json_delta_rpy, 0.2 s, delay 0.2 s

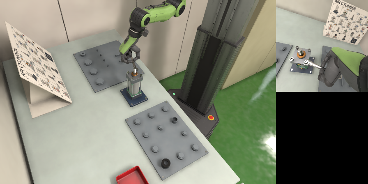R 479 -183 143, -15 33 -93, 76 -57 -32, 0, tips 17 35 106, 19 55 107, 7 45 65, -10 42 57. Base. Camera 1082 345 881, -50 -40 -77, -66 75 3

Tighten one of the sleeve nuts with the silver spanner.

{"arm": {"position": {"x": -1.5, "y": 0.6, "z": -0.2}, "rotation": {"roll": 0.6, "pitch": -0.3, "yaw": -2.3}}}
